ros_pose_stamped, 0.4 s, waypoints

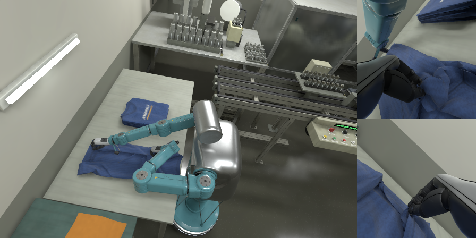R 804 -10 36, 53 10 -84, 83 15 54, 0, tips 14 39 125, 22 48 125, 4 48 126. L 379 -36 49, 0 1 -100, -97 24 0, 0, tips 14 -37 124, 22 -51 126, 5 -51 124. Base. Camera 267 682 1219, 1 -69 -73, -98 -15 13
right_pose: {position: {x: 0.8041, y: -0.0095, z: 0.0364}, orientation: {x: 0.614, y: 0.737, z: 0.217, w: 0.180}}
right_gripper: {position: 0.0000}
right_thumb: {thumb_x: 0.0138, thumb_y: 0.0394, thumb_z: 0.1254}
right_index: {index_x: 0.0216, index_y: 0.0483, index_z: 0.1250}
right_middle: {middle_x: 0.0043, middle_y: 0.0483, middle_z: 0.1259}
left_pose: {position: {x: 0.3789, y: -0.0358, z: 0.0486}, orientation: {x: -0.614, y: 0.789, z: 0.003, w: 0.001}}
left_gripper: {position: 0.0000}
left_thumb: {thumb_x: 0.0145, thumb_y: -0.0369, thumb_z: 0.1245}
left_index: {index_x: 0.0223, index_y: -0.0506, index_z: 0.1256}
left_middle: {middle_x: 0.0047, middle_y: -0.0507, middle_z: 0.1243}
base: {forward: 0.0000, left: 0.0000, turn_left: 0.000}

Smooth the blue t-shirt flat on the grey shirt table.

right_pose: {position: {x: 0.8041, y: -0.0096, z: 0.0365}, orientation: {x: 0.614, y: 0.737, z: 0.217, w: 0.180}}
right_thumb: {thumb_x: 0.0185, thumb_y: 0.0723, thumb_z: 0.1100}
right_index: {index_x: 0.0178, index_y: 0.0283, index_z: 0.1150}
right_middle: {middle_x: 0.0051, middle_y: 0.0370, middle_z: 0.1195}
left_pose: {position: {x: 0.3810, y: -0.0411, z: 0.0398}, orientation: {x: -0.614, y: 0.789, z: 0.001, w: 0.001}}
left_thumb: {thumb_x: 0.0189, thumb_y: -0.0657, thumb_z: 0.1115}
left_index: {index_x: 0.0193, index_y: -0.0312, index_z: 0.1165}
left_middle: {middle_x: 0.0049, middle_y: -0.0427, middle_z: 0.1202}
base: {forward: -0.0002, left: 0.0000, turn_left: 0.000}
